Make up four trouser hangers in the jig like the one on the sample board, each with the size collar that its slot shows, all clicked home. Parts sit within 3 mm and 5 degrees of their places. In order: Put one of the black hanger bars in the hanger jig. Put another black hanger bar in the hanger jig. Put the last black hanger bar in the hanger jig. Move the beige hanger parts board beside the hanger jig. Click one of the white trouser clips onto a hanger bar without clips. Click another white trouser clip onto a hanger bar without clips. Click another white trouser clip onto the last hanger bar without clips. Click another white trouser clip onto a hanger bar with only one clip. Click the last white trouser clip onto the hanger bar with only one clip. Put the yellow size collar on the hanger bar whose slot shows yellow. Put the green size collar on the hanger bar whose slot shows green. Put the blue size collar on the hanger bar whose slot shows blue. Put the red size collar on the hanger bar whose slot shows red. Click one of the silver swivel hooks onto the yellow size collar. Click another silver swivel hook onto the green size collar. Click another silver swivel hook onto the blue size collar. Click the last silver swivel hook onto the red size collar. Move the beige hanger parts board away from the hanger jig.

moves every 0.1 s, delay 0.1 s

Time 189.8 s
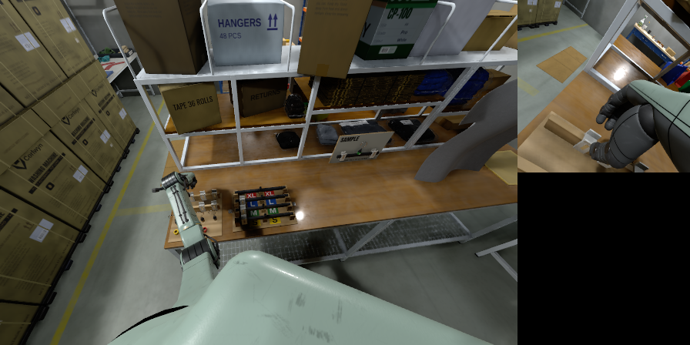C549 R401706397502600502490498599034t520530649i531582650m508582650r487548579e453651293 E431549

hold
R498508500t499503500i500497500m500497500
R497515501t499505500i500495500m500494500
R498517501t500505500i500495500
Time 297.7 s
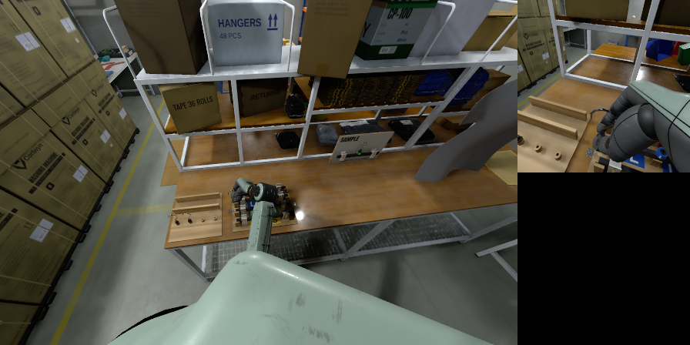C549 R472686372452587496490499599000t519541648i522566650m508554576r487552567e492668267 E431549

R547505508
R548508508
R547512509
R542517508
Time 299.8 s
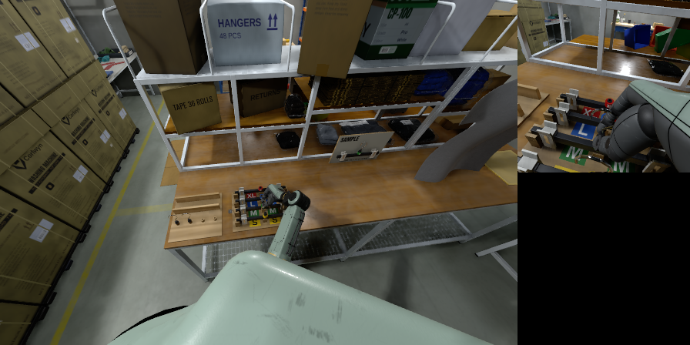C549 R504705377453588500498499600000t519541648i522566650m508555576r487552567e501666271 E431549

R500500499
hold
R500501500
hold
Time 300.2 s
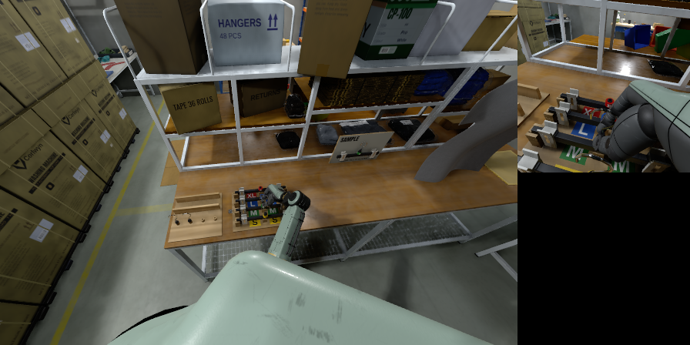C549 R504705377453588500498499600000t519541648i522566650m508554576r487552567e502666271 E431549

hold
hold
R500504499
R500507499
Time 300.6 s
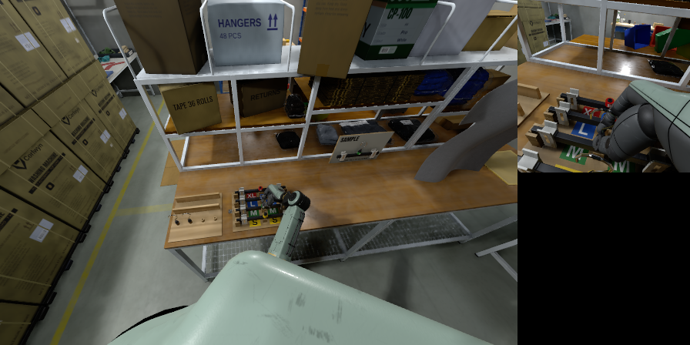C549 R504705377453588500498499600000t519541648i522566650m508554576r487552567e501666271 E431549

R500508499
R500507499
hold
hold
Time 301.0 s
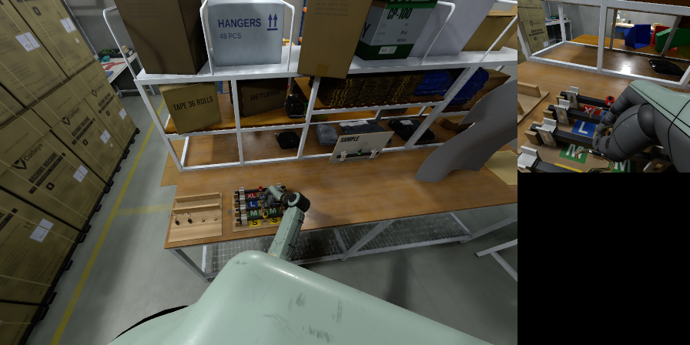C548 R504707378453588501498498600000t520542648i522566650m508554576r487552567e502666271 E431549

R500503499t502508498i501491497
R500501499t500503499i500497499
R500500499t500499500i500501500
hold
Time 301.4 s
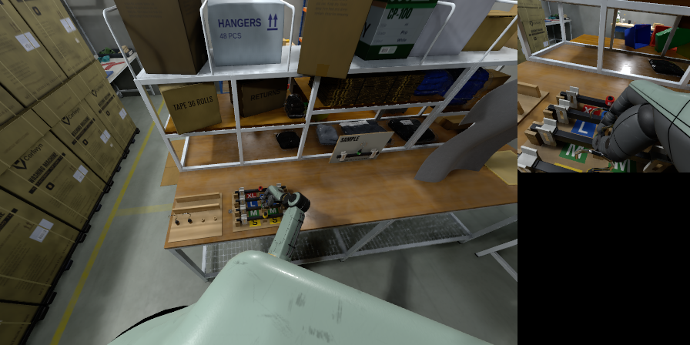C549 R504707377453588500498499600001t520541648i522567650m508555576r487552567e501666271 E431549

R500501499t500499500
Ri500501500
Rt500497500i499503500
R501498500t500497500
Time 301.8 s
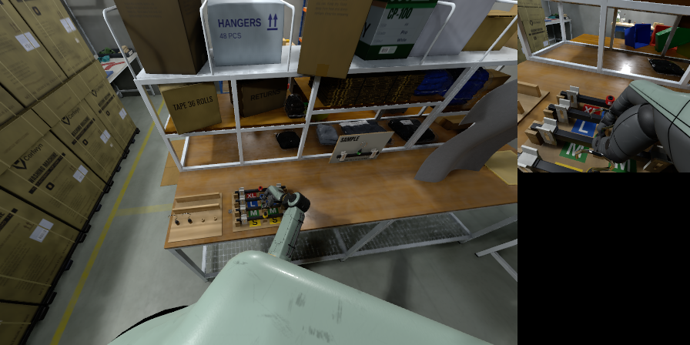C549 R504707377453588500498499600003t520540648i522569650m508554576r487552567e501666271 E431549

R505493501i499503500
R507488501t501500500i500501500
R507486499t500501500i500501500m500500501r500499501
R507487498t500502500i500502500m500498505r500498505
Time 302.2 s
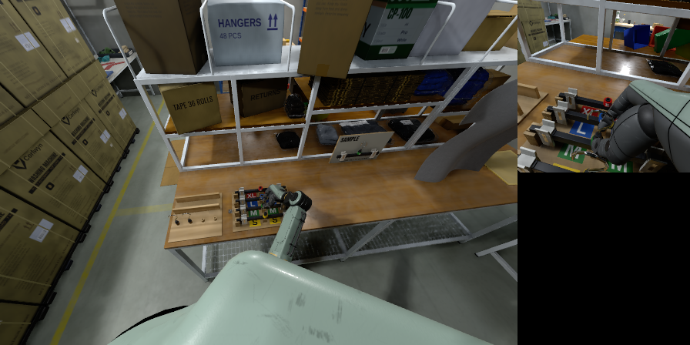C549 R506703377453588500498499600007t520537648i521572650m508555576r487552567e503666271 E431549

R506488499i500503500m500496507r500497508
R506489500500500500500t499500500m500499505r500497508
R506488501m500500503r500499506
R506488501i499500500m500500503r500500504
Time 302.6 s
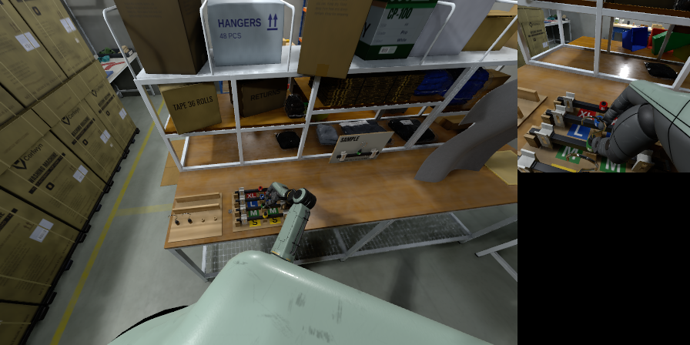C549 R509698377453589500498498600006t520539648i521574650m508552582r487548576e504665273 E431549

R507488501m500500503
R505491500m500500503
R502496500m500500503r500500501
hold
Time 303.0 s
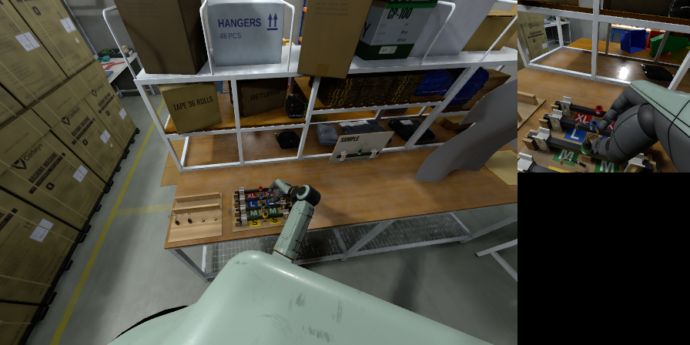C549 R511694377453588500498499600006t519538648i521574650m508552586r487549579e505664274 E431549

Rm500500503
Rm499501502
R499494500t500496501i499504500
R498484501t500494501i499505500
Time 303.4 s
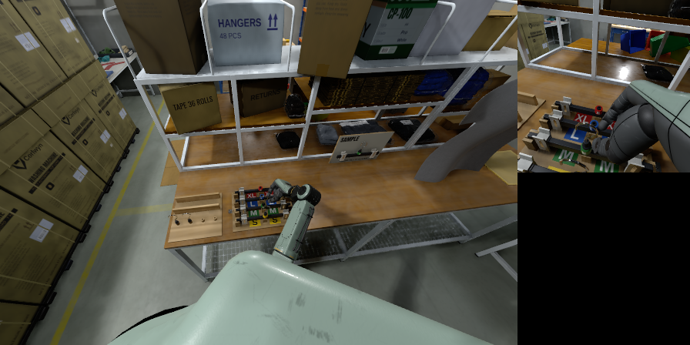C549 R511693377453588500498499600007t519537648i521575650m508552589r487549580e505664274 E431549

R488478501t500495500
R472478501
R458481501500499500500
R450485500
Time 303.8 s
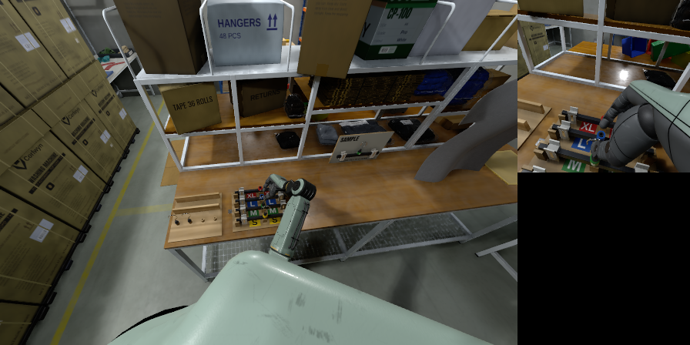C549 R500683378454589500498498600014t519533649i520579650m508553590r487549580e501665274 E431549

R447489497500498501500
R445493495
R445497494500499501500
R446498494500498501500
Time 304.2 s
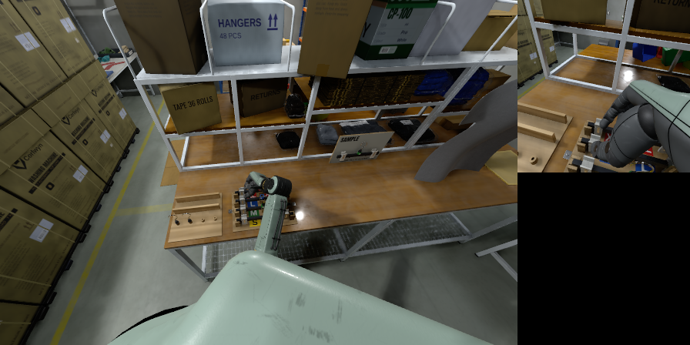C549 R476680376454589499496498600014t519532649i520579650m508553590r487549580e493667271 E431549

R446500493
R445502493500499501500
R446504491500498501500
R447505489
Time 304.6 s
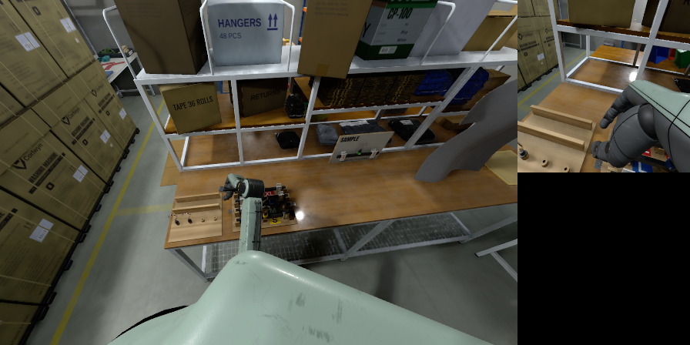C549 R451681373453588498493499600014t519532649i520579650m508553590r487549580e486668267 E431549

R448506489500499501500
R449508488500499501500
R451512487500498501500
R452518486
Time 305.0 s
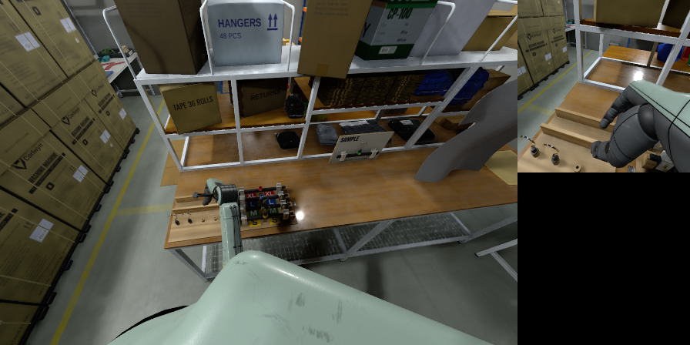C549 R428685368453588496491499600014t519532649i520579650m508553590r487549580e481669263 E431549

R456526486500499501500
R462534487
R473538491
R487540495
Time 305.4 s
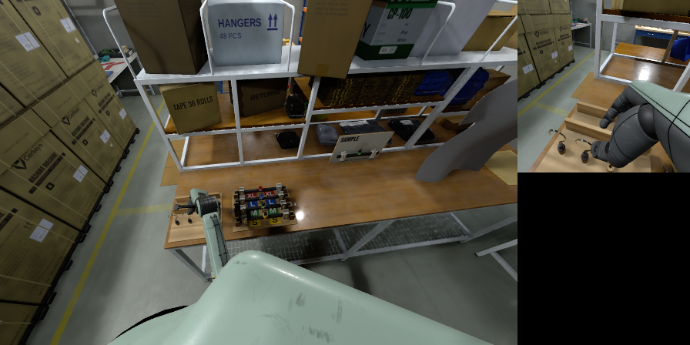C549 R411699363453588496490499599014t519532649i520579650m508553590r487549580e478670258 E431549

R497537498
R500528500
R501517501
R501507500
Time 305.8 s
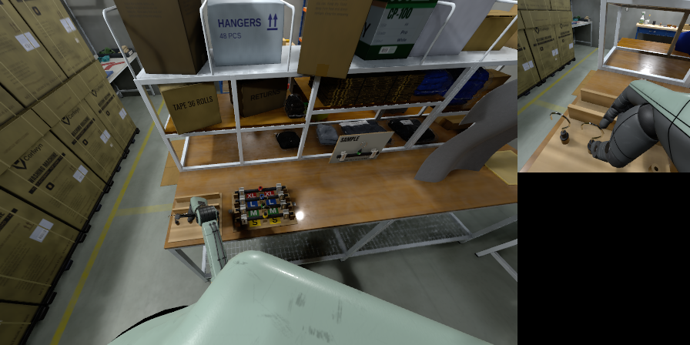C549 R410711362452588496490499599014t519532649i520579650m508553590r487549580e478671256 E431549

hold
hold
R494509499t501504500i501495500
R488517499t501505500i501494500
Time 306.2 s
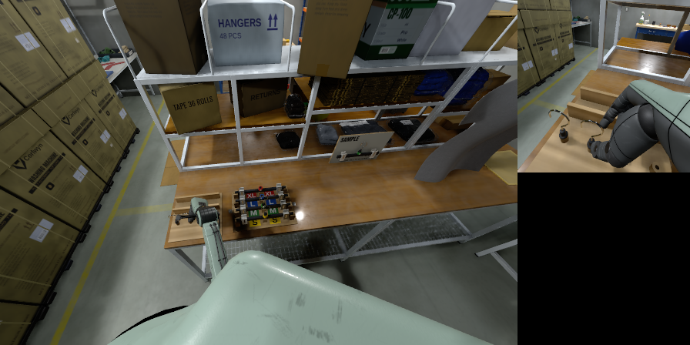C549 R409713362452588496490499600013t519533648i520578650m507553590r487549580e478671256 E431549

R490520499t500505500i501494500
R495519500t500504500i501494500
R498512500t500504500i501494500
Rt500504500i500494500
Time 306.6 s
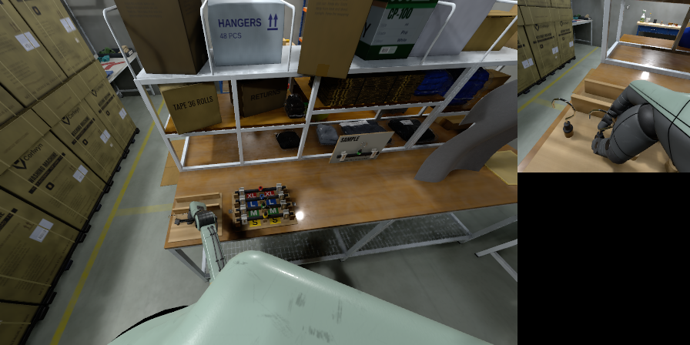C549 R406721362452588496490499599003t520539649i522570651m507552590r487549580e478671257 E431549

Rt500504500i500494500
R500500499t500501500i500497499
Rt500506498i501492497m501500498r500500498
Rt501511496i502488495m501500496r500500496
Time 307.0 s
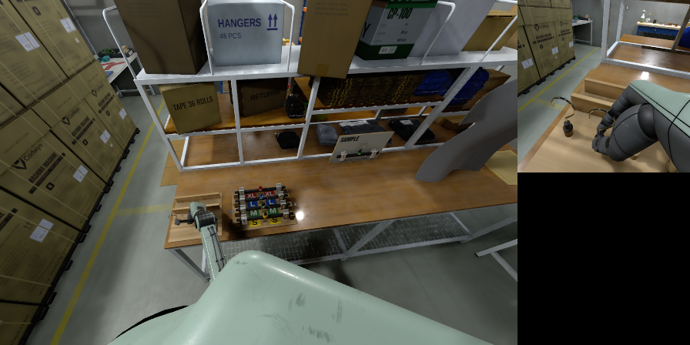C549 R406721362452588496490499600001t519540649i522567651m508553589r487549579e477671257 E431549

Rt501513496i502487495
Rt501513496i502487495m500500496r500500496
R500498500m500500496r500500497
R500489499m500500496r500500497
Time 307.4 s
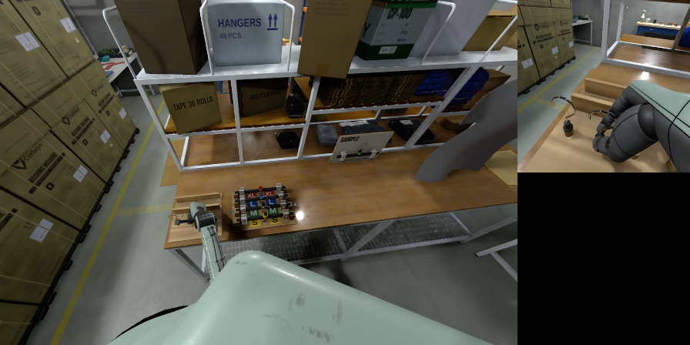C549 R406721362452588496490499600000t519541648i522566650m508553584r487549574e477671257 E431549

R500478499m500500496r500501497
R500467499
R501458499t502513497m500500496r500501497
R505453501
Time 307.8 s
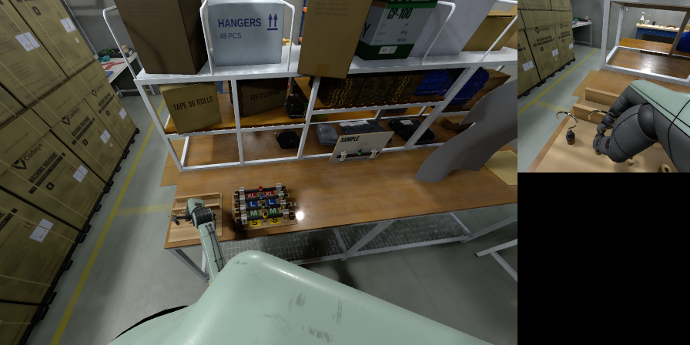C549 R406707361452588497490499600000t519541648i522566650m508553579r487550571e477671257 E431549

R511454504t502513496m500501497r500501497
R526465509
R541478514
R549486516
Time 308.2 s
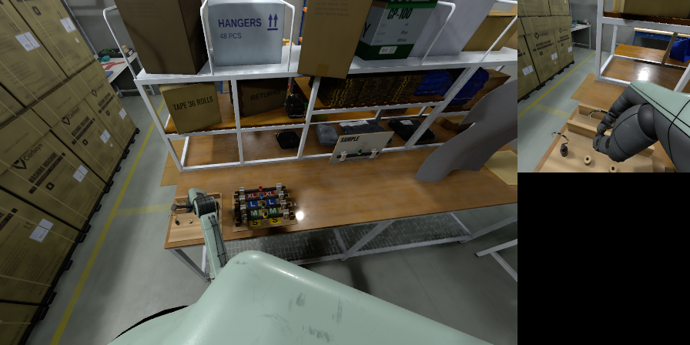C549 R417691365452588497490499600000t519541648i522566650m508554576r487551568e479670260 E431549

R551490517
R550492516
R549494516
R550497516
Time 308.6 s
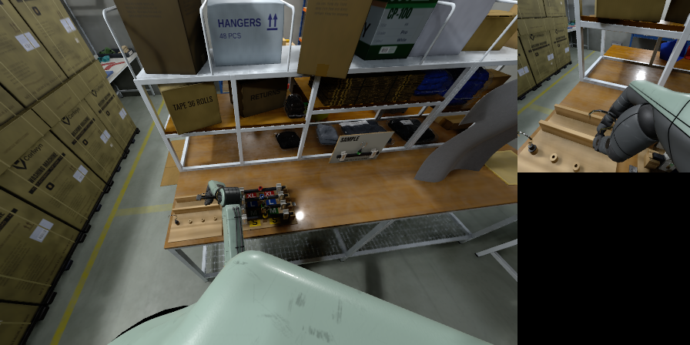C549 R440687372452587496490499600000t519541648i522566650m508554576r487551568e484669265 E431549

R551499516
R550499516
R550499516
R549500516
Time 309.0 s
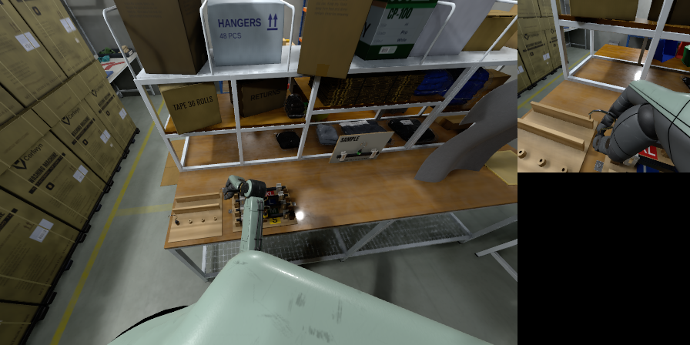C549 R463687379452587496490499599000t519541648i522566650m508554576r487551568e490667271 E431549

R547502515
R547504515
R547506516
R546508516
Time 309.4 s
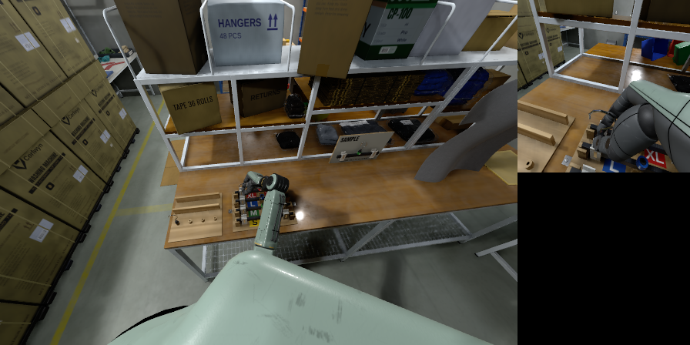C549 R484689386452587496490499599000t519541648i522566650m508554576r487551568e498663280 E431549

R544512515500500499500
R539518512
R531521509
R518521505
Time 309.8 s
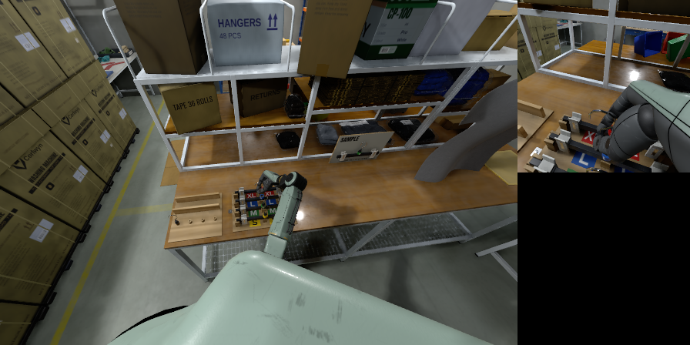C549 R501696391452587495489499599000t519541648i522566650m508554576r487551568e506658286 E431549

R506519502
R501511500
hold
hold
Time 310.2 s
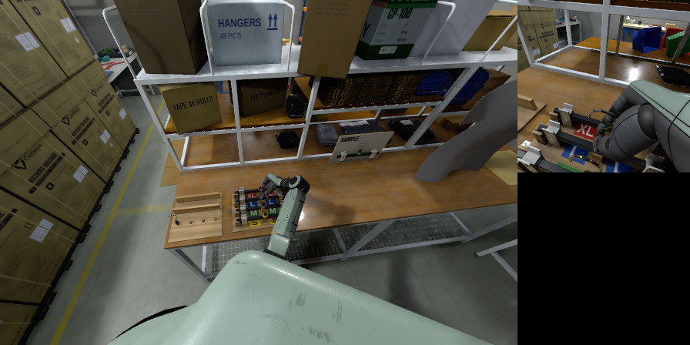C549 R503701391452588496490499599000t519541648i522566650m508554576r487551568e507658287 E431549

hold
hold
hold
R499500500
R499499500
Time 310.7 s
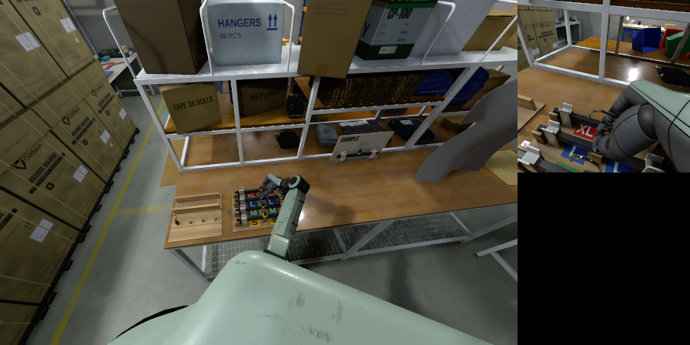C549 R503701391452588496490499599000t519541648i522566650m508554576r487551568e507658287 E431549

Rt503513496i502488496m500500499r499501499
hold
R500500500
hold
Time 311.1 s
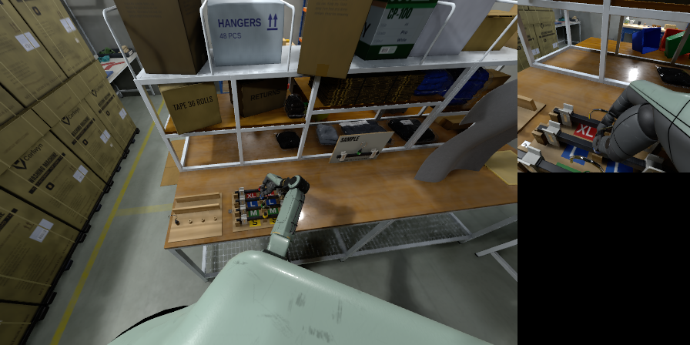C549 R503701392452588496490499599000t520541648i522567650m508554576r486552567e507658287 E431549

R499501501
R499504501500500499500
R499507501
R500508500
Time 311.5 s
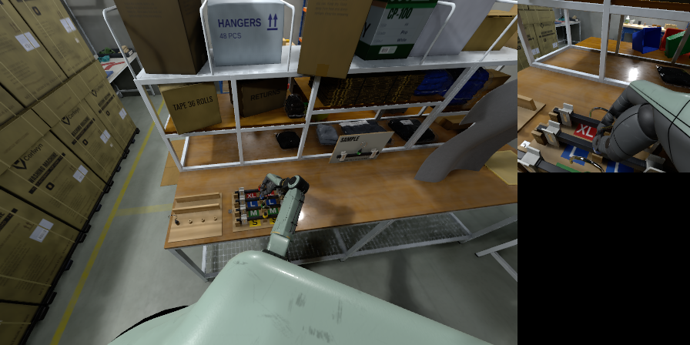C549 R503703392453588496490499599000t520542648i522567650m508554576r486552567e506658287 E431549

R500506500
hold
hold
hold
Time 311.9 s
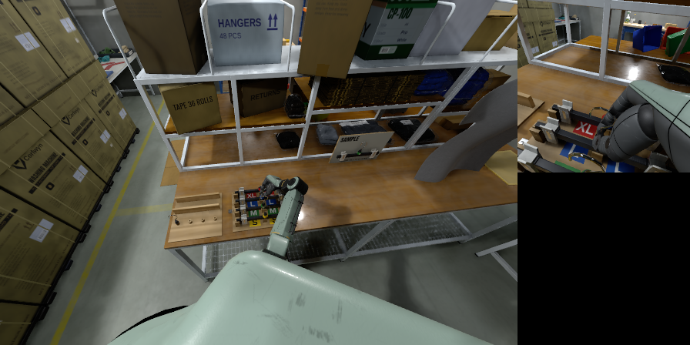C549 R503705392453588496490499599000t520542648i522567650m508554576r486552567e506658287 E431549

R500505500500499500500
R500510500500498500500
R500509500
R500507500
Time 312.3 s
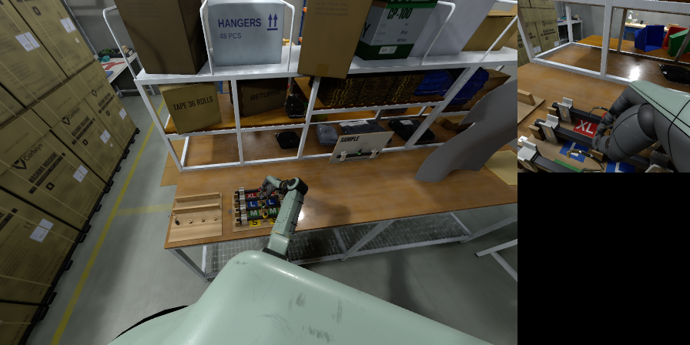C549 R503707392453588495488499599000t521541648i522567650m508554576r486552567e507657288 E431549

R500507500
Rt500513497
hold
hold
